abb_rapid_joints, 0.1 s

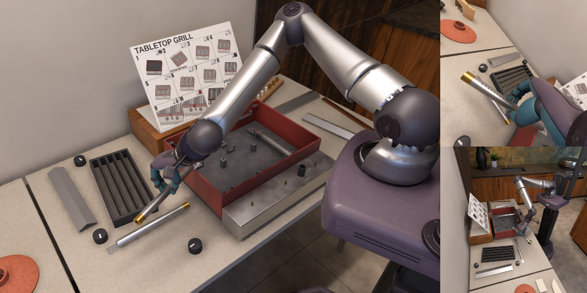R joints 30 79 63 111 -132 59 98, 540 141 168, 0 0 -100, 100 2 0, 16, tips 16 31 124, 23 62 125, 7 61 125, -10 43 56, -22 42 50. Torso joints 864. Base. Camera 101 617 833, 39 -67 -64, -86 -51 1
MoveAbsJ [30.5,79.0,63.0,110.7,-131.5,59.3,98.3], vmax, fine, tool0;
g_MoveTo 15.9;
Set_thumb [15.8,30.7,124.0];
Set_index [23.2,61.8,125.1];
Set_middle [6.9,61.5,125.3];
Set_ring [-9.9,42.9,55.6];
Set_little [-21.8,41.7,50.5];
Set_torso [863.5];
Set_base [0.0,0.0,0.0];

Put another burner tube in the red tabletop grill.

MoveAbsJ [40.5,75.1,60.7,114.5,-132.9,45.8,87.1], vmax, fine, tool0;
g_MoveTo 1.4;
Set_thumb [18.4,60.3,111.6];
Set_index [21.7,48.3,119.5];
Set_middle [5.3,46.3,118.2];
Set_ring [-10.0,43.2,55.5];
Set_little [-21.4,41.7,50.4];
Set_base [0.0,-0.2,0.0];
